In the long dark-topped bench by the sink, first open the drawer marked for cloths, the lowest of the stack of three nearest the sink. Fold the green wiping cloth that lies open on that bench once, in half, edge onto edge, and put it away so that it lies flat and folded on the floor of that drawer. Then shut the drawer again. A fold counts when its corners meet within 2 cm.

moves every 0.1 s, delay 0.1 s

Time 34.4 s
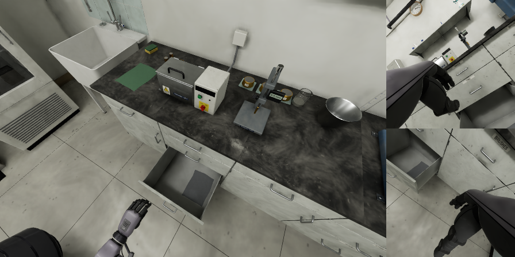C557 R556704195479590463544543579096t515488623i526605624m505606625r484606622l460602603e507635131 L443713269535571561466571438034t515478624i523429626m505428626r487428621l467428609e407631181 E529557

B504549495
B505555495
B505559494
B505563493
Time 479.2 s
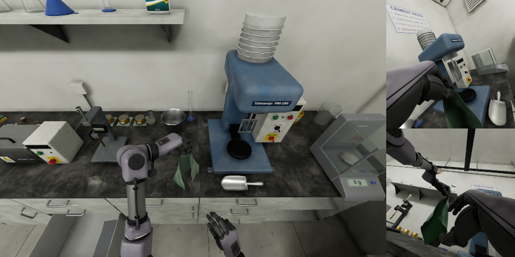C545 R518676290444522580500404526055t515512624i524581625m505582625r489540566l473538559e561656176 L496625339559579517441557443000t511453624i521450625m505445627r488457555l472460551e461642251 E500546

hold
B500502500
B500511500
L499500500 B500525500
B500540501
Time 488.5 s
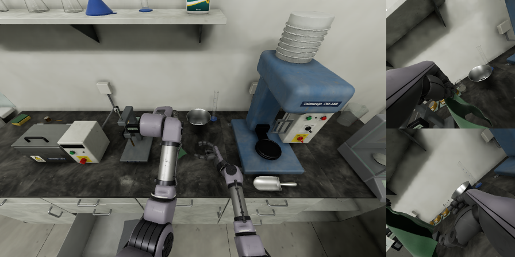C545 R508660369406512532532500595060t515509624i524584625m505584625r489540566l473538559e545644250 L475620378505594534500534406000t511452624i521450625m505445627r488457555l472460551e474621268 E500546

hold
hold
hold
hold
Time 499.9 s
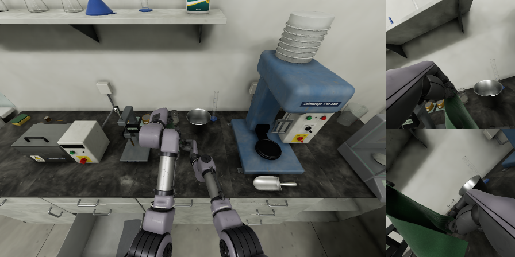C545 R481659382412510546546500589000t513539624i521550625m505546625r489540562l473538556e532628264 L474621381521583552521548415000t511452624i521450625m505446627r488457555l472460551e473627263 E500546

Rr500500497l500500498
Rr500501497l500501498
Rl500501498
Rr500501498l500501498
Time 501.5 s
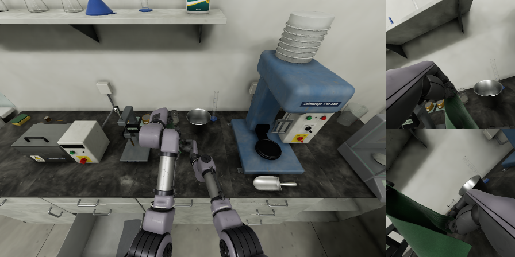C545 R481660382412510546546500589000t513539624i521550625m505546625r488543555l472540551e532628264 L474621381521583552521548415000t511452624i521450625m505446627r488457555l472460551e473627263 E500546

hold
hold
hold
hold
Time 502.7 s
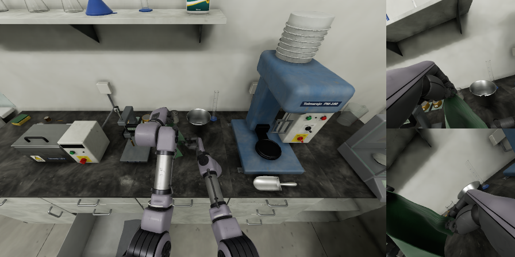C545 R489656380411520541541496591000t513539624i521550625m505546625r488543555l472540551e530633259 L475619380527583548519544412000t511452624i521450625m505446627r488457555l472460551e472627264 E500546

R520487492500496492500 L502497493497504496500
R520484492501496491500 L502497491497504496500
R520483490501496491500 L502497490497504495500
R519482488500496491500 L502497488497504495500
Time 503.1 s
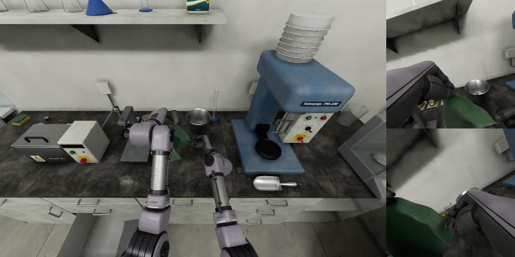C545 R498650376412530536535491593000t513539624i521550625m505546625r488543555l472540551e532637255 L476618376534583543517540410000t511452624i521450625m505445627r488457555l472460551e471628264 E500546

R519482487500495491500 L502497487497504495500
R519480486500495491500 L503496486497505495500
R519479485500495490500 L503496485497505495500
R517479484500495490500 L502497484496505496500
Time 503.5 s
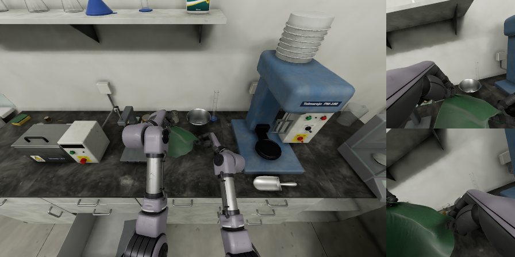C545 R506643370415542531528487595000t513539624i521550625m505546625r488543555l472540551e535640252 L478617371543582537513535407000t511452624i521451625m505445627r488457555l472460551e470629262 E500546

R517477483500495490500 L502497483496505495500
R516476482500495491500 L503496482497504495500
R514477482500495491500 L503497482497504495500
R512477481500495491500 L503497481497505495500
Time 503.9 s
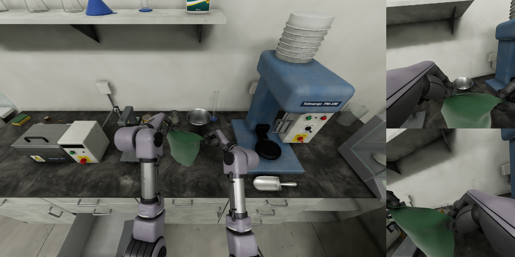C545 R513634363420554525519484597000t513540624i521550625m505546625r488543555l472540551e537641251 L479615363550581531510530405000t511452624i521451625m505445627r488457555l472460551e469631261 E500546

R510477481500495491500 L502497482497505496500
R509476481500495491500 L502496482497504496500
R509478482500496492500 L502497482497504496500
R508479483500496492500 L502498482497504496500
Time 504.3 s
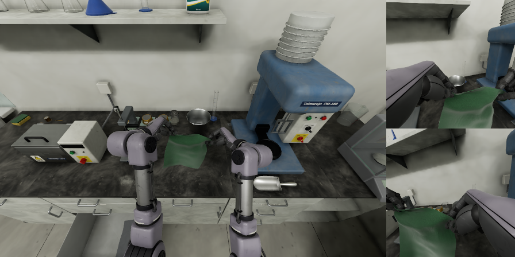C545 R517624355426564520511482598000t513540624i521550625m505546625r488543555l472540551e538641252 L481614355557579524505526403000t511452624i521451625m505445627r488457555l472460551e468634259 E500546

R505480483500496493500 L501498483498503496500
R504481484500496493500 L501497485498503497500
R503484486500497494500 L501498487498503497500
R503485488500497495500 L500498488498502498500
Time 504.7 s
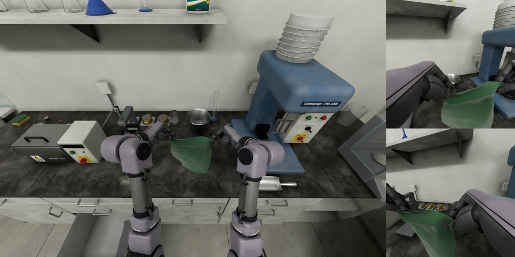C545 R520617347432571517504481598000t513540624i521550626m505546625r488543555l472540551e537639254 L482613348562576519502522403000t511452624i521451625m505445627r488457555l472460551e468636257 E500546

R502488490500498496500 L500499489498502498500
R502490492500498497500 L500499492
R501494495 L499500496499501499500
hold
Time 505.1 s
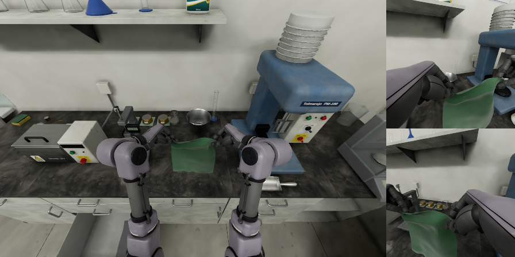C545 R520612343436575515501481598000t513540624i521550626m505546625r488543555l472540551e535638255 L483612343564575516500520402000t511452624i521451625m505445627r488457555l472460551e467637255 E500546

hold
hold
hold
hold
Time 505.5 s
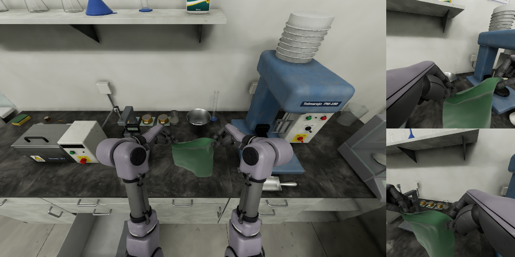C545 R520612343436575515501481598000t513540624i521550626m505546625r488543555l472540551e535637255 L483612343565575515499520402000t511452624i521451625m505445627r488457555l472460551e467637255 E500546

hold
hold
hold
hold
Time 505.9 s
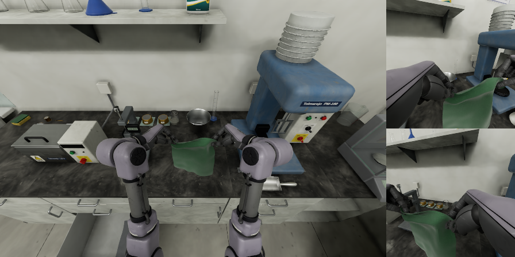C545 R520612343436575515501481598000t513540624i521550626m505546625r488543555l472540551e535637255 L483612343565575515499520402000t511452624i521451625m505445627r488457555l472460551e467637255 E500546

hold
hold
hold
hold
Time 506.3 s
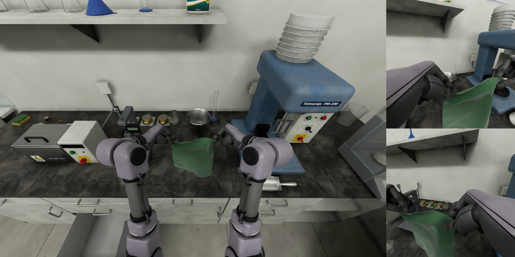C545 R520612343436575515501481598000t513540624i521550626m505546625r488543555l472540551e535637255 L483612343565575515499520402000t511452624i521451625m505445627r488457555l472460551e467637255 E500546

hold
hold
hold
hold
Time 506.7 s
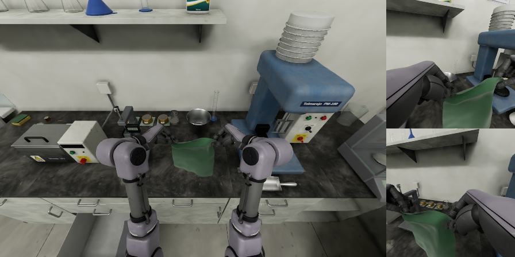C545 R520612343436575515501481598000t513540624i521550626m505546625r488543555l472540551e535637255 L483612343565575515499520402000t511452624i521451625m505445627r488457555l472460551e467637255 E500546

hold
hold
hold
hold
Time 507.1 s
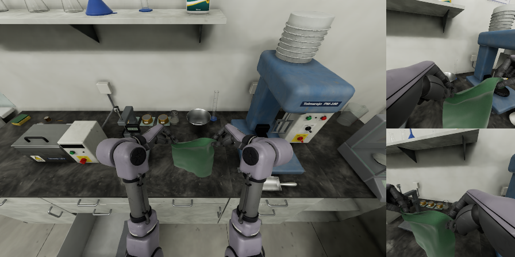C545 R520612343436575515501481598000t513540624i521550626m505546625r488543555l472540551e535637255 L483612343565575515499520402000t511452624i521451625m505445627r488457555l472460551e467637255 E500546

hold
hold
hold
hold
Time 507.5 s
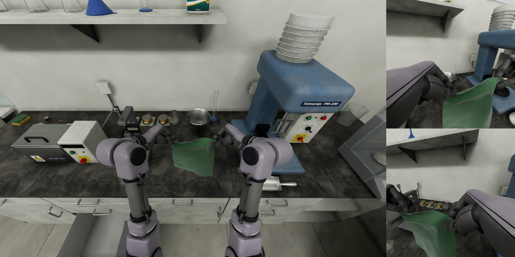C545 R520612343436575515501481598000t513540624i521550626m505546625r488543555l472540551e535637255 L483612343565575515499520402000t511452624i521451625m505445627r488457555l472460551e467637255 E500546

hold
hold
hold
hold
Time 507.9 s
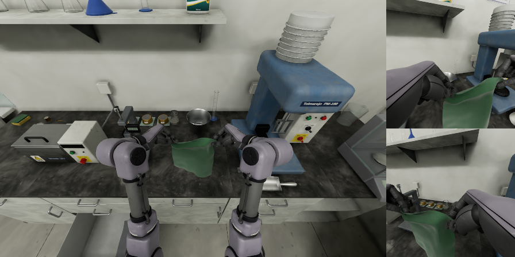C545 R520612343436575515501481598000t513540624i521550626m505546625r488543555l472540551e535637255 L483612343565575515499520402000t511452624i521451625m505445627r488457555l472460551e467637255 E500546

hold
R503500507501501496500 L501501507501500499500
R506501514501501492500 L505502513501500498500
R508500518502502490500 L507503518501500497500
R509500518502502490500 L508503519501500497500
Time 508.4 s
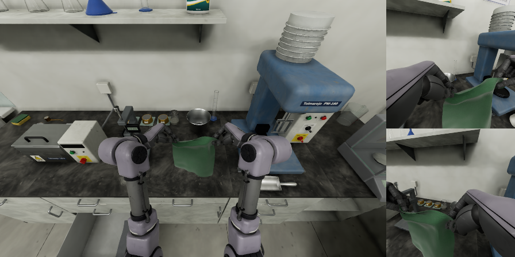C545 R521613345440578516500480598000t513540624i521550626m505546625r488543555l472540551e535636257 L484613345566574515499521402000t511452624i521451625m505445627r488457555l472460551e467637256 E500546

R508501518502502489500 L508503519501501497500
R508502518502503489500 L508502520502501496500
R508501519502503489500 L509503521502500496500
R508501518501503489500 L509503520501500496500
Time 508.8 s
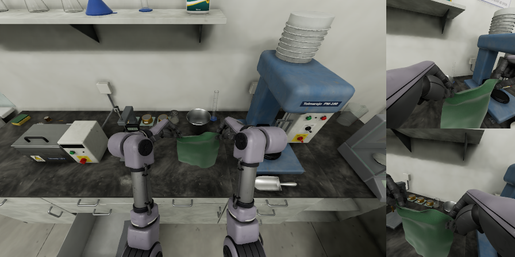C545 R526613353453586520500478598000t513540624i521550626m505546625r488543555l472540551e534632261 L488614353570570515499522402000t511452624i521451625m505445627r488457555l472460551e466635258 E500546

R508501518501502489500 L509503519501500496500
R508501517502502490500 L508503518502500497500
R507502515502502490500 L507502516502500497500
R506501513501502492500 L506502512
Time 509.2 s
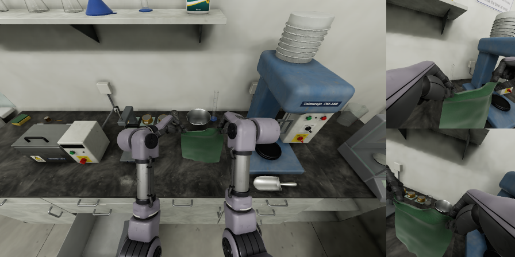C545 R529614360466591522500477597000t513540624i521550625m505545624r488543555l472540551e534627265 L491615360573567516500523403000t511452624i521451625m505445627r488457555l472460551e465633261 E500546

R503501508501501495500m500481487 L503501508500500498500
R502500503 L501500503500500499500
hold
hold
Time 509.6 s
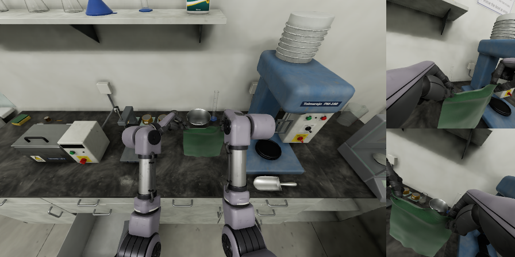C545 R531615364475594524500475597000t513540624i521550625m505545624r488543555l472540551e533625267 L494615365575564516500524403000t511452624i521451625m505445627r488457555l472460551e465631263 E500546

hold
hold
hold
hold
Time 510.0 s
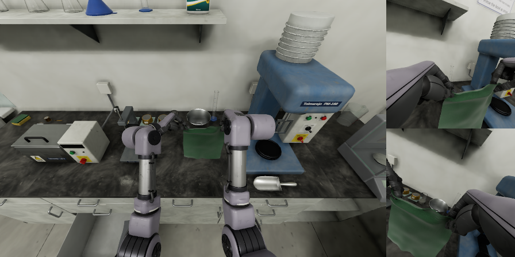C545 R531615364475594524500475597000t513540624i521550625m505545624r488543555l472540551e533625267 L493615364575564516500524403000t511452624i521451625m505445627r488457555l472460551e465631263 E500546

hold
hold
hold
hold
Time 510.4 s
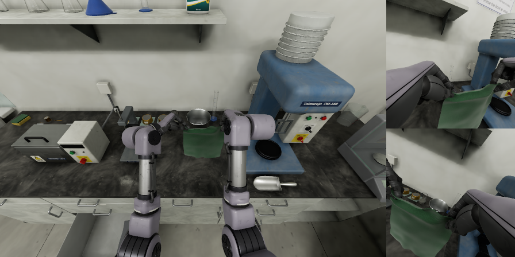C545 R531615364475594524500475597000t513540624i521550625m505545624r488543555l472540551e533625267 L493615364575564516500524403000t511452624i521451625m505445627r488457555l472460551e465631263 E500546

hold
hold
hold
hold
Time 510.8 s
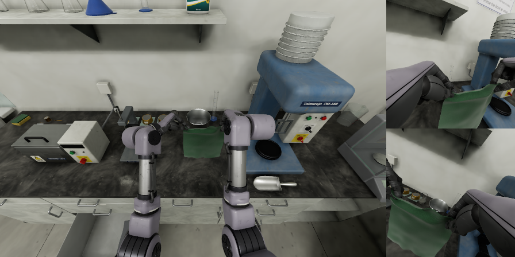C545 R531615364475594524500475597000t513540624i521550625m505545624r488543555l472540551e533625267 L493615364575564516500524403000t511452624i521451625m505445627r488457555l472460551e465631263 E500546

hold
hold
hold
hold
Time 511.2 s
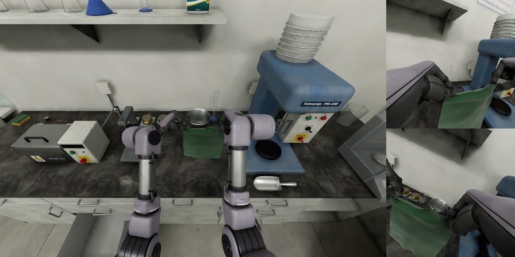C545 R531615364475594524500475597000t513540624i521550625m505545624r488543555l472540551e533625267 L493615364575564516500524403000t511452624i521451625m505445627r488457555l472460551e465631263 E500546

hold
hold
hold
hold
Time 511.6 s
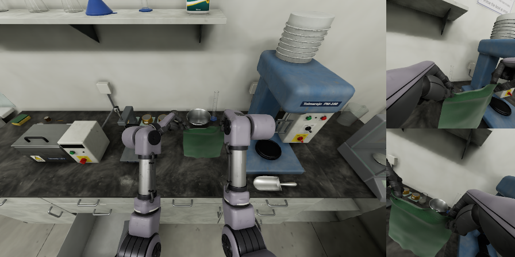C545 R531615364475594524500475597000t513540624i521550625m505545624r488543555l472540551e533625267 L493615364575564516500524403000t511452624i521451625m505445627r488457555l472460551e465631263 E500546

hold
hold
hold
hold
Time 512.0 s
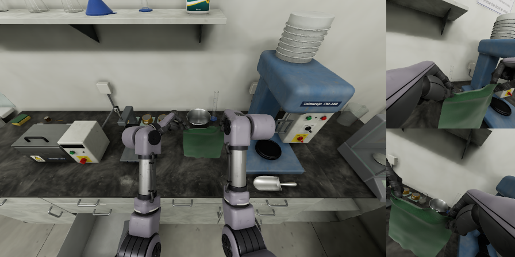C545 R531615364475594524500475597000t513540624i521550625m505545624r488543555l472540551e533625267 L493615364575564516500524403000t511452624i521451625m505445627r488457555l472460551e465631263 E500546

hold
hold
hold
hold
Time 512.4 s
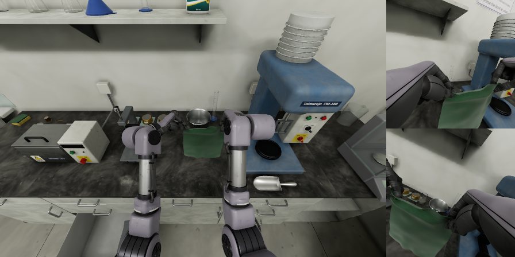C545 R531615364475594524500475597000t513540624i521550625m505545624r488543555l472540551e533625267 L493615364575564516500524403000t511452624i521451625m505445627r488457555l472460551e465631263 E500546

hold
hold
B498500500
B490500500
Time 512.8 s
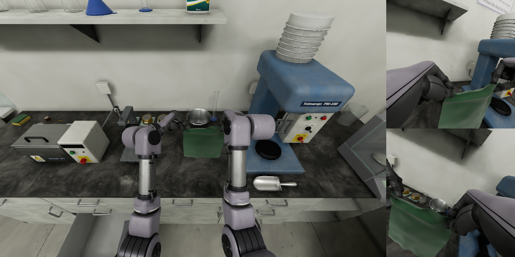C545 R531615364475594524500475597000t513540624i521550625m505545624r488543555l472540551e533625267 L493615364575564516500524403000t511452624i521451625m505445627r488457555l472460551e465631263 E500546

B477502500
B462503500
B449505499
B442505499
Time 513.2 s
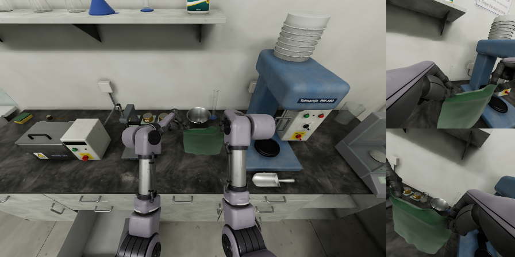C545 R531614365475594524500475597000t513540624i521550625m505545624r488543555l472540551e533625266 L494615365575564516500525403000t511452624i521451625m505445627r488457555l472460551e465631262 E500546

B439506499
B441506500
L500499501 B446505500
B455504500
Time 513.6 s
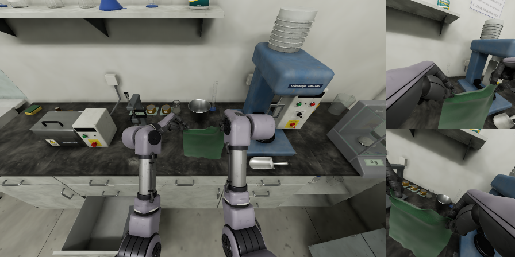C545 R531615364475594524500475597000t513540624i521550625m505545624r488543555l472540551e533625267 L493615364575564516500524403000t511452624i521451625m505445627r488457555l472460551e465631263 E500546

B468503499
B484501499
hold
hold
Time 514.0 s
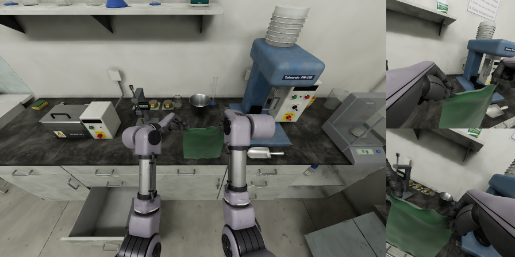C546 R531615364475594524500475597000t513540624i521550625m505545624r488543555l472540551e533625267 L493615364575564516500524403000t511452624i521451625m505445627r488457555l472460551e465631263 E500546

hold
hold
hold
hold
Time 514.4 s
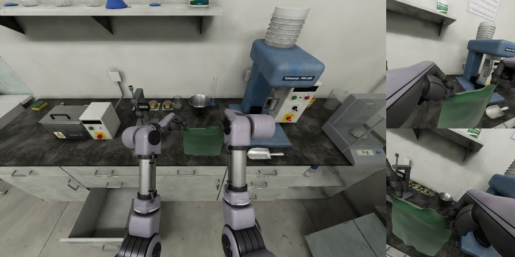C545 R531615364475594524500475597000t513540624i521550625m505545624r488543555l472540551e533625267 L494615364575564516500524403000t511452624i521451625m505445627r488457555l472460551e465631263 E500546

hold
hold
R500503500e500503500 L500503500e500503500
R500508500e500509500 L500508500e500509500
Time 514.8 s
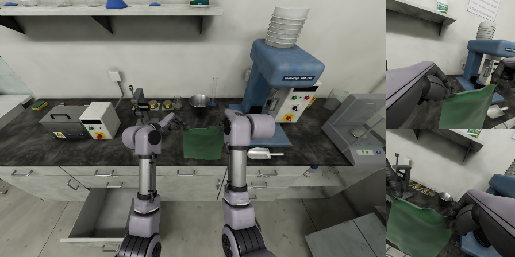C545 R531615364475594524500475597000t513540624i521550625m505545624r488543555l472540551e533625267 L494615364575564516500524403000t511452624i521451625m505445627r488457555l472460551e465631263 E500546

R500515500e500515500 L500515500e500515500
R500520500e500520500 L500520500e500520500
R500525500e500523499 L500525500e500523499
R500529500e500526498 L500528500e499525498
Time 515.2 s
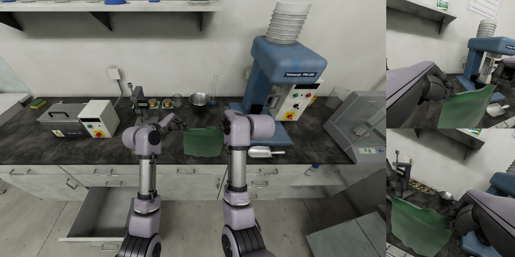C545 R531615364475594524500475597000t513540624i521550625m505545624r488543555l472540551e533625267 L494615364575564516500524403000t511452624i521451625m505445627r488457555l472460551e465631263 E500546

R500525499e500524499 L500525500e500523499
R500521500e500522500 L500522500e500522500
R500520500e500521500 L500521500e500522500
R500521500e500521500 L500521500e500521500
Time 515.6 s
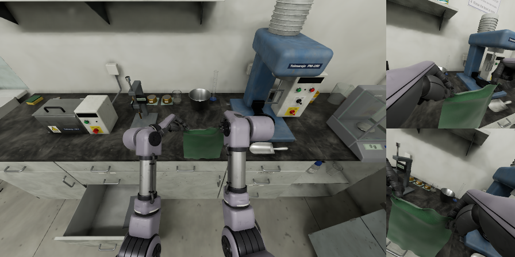C545 R531616364475594524500475597000t513540624i521550625m505545624r488543555l472540551e533626266 L494617364575564516500524403000t511452624i521451625m505445627r488457555l472460551e465632262 E500546

R500522500e500522500 L499522500e500521500
R500522500e500522500 L499522500e499522500
R501522500e500522500 L500521500e500522500
R501521500e500521500 L500520500e500521500
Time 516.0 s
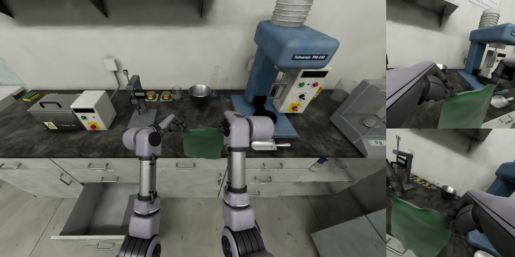C545 R531616364475594524500475597000t513540624i521550625m505545624r488543555l472540551e533626266 L493617364575564516500524403000t511452624i521451625m505445627r488457555l472460551e465632262 E500546

R500520500e500521500 L500520500e500521500
R500520500e500521500 L500521500e500521500
R500519500e500520501 L500519500e500520501
R501522500e500522500 L500521500e500522500
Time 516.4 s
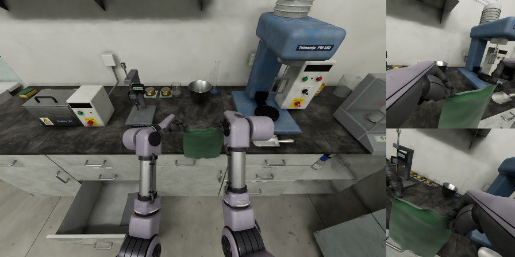C545 R531616364475594524500475597000t513540624i521550625m505545624r488543555l472540551e533626266 L494617364575564516500524403000t511452624i521451625m505445627r488457555l472460551e465632262 E500546

R500521500e500521501 L500520500e500522501
R500516500e500519502 L500517500e500520502
R500509500e500513503 L499510500e500514502
hold
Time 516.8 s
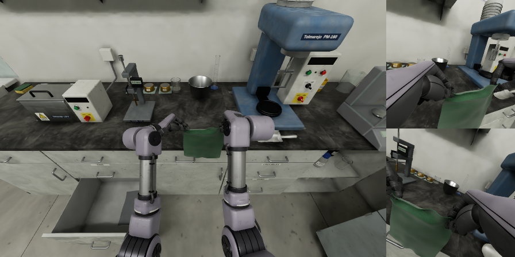C545 R531615364475594524500475597000t513540624i521550625m505545624r488543555l472540551e533626266 L494616364575564516500524403000t511452624i521451625m505445627r488457555l472460551e465631262 E500546

hold
R500501500
R500502500 L500502500
hold
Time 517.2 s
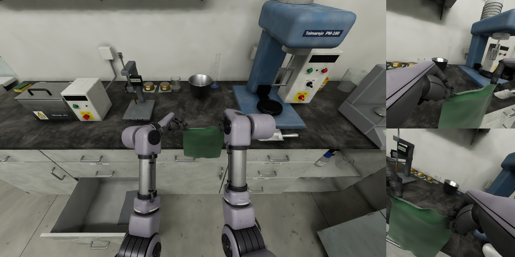C545 R531614364475594524500475597000t513540624i521550625m505545624r488543555l472540551e533625267 L493615364575564516500525403000t511452624i521451625m505445627r488457555l472460551e465631263 E500546

hold
hold
hold
hold
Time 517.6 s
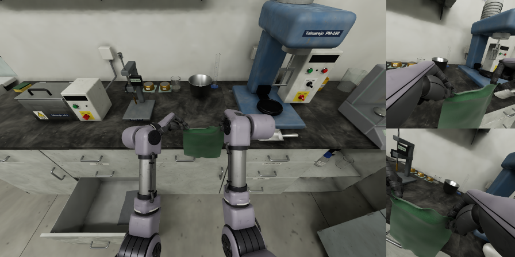C545 R531615364475594524500475597000t513540624i521550625m505545624r488543555l472540551e533625267 L494615364575564516500524403000t511452624i521451625m505445627r488457555l472460551e465631263 E500546

hold
hold
hold
B501500500
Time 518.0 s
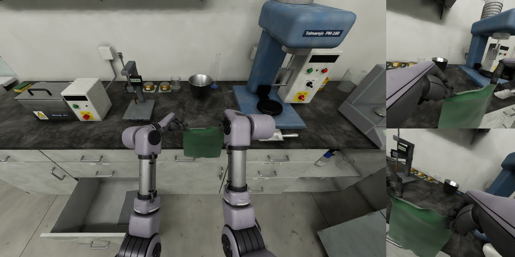C545 R531615364475594524500475597000t513540624i521550625m505545624r488543555l472540551e533625267 L494615364575564516500524403000t511452624i521451625m505445627r488457555l472460551e465631263 E500546

B509500500
B523500500
B536500501
B541500501
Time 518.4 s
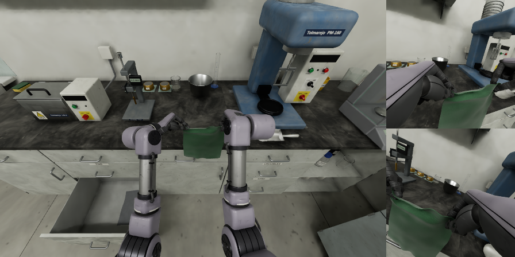C546 R531615364475594524500475597000t513540624i521550625m505545624r488543555l472540551e533625267 L494616364575564516500524403000t511452624i521451625m505445627r488457555l472460551e465631263 E500546

B534500501
B519500500
hold
hold
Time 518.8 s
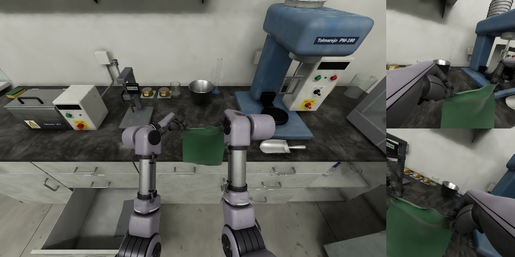C545 R531614365475594525500474597000t513540624i521550625m505545624r488543555l472540551e533625266 L494614365575564516500525403000t511452624i521451625m505445627r488457555l472460551e465631262 E500546

hold
hold
hold
hold
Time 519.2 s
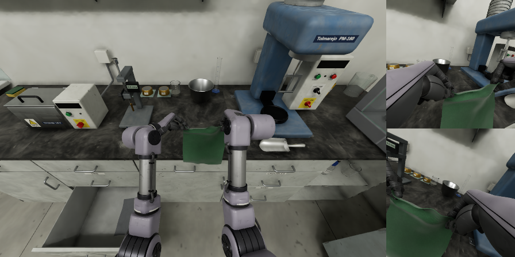C545 R531615364475594524500475597000t513540624i521550625m505545624r488543555l472540551e533625267 L494615364575564516500524403000t511452624i521451625m505445627r488457555l472460551e465631263 E500546

hold
hold
hold
hold
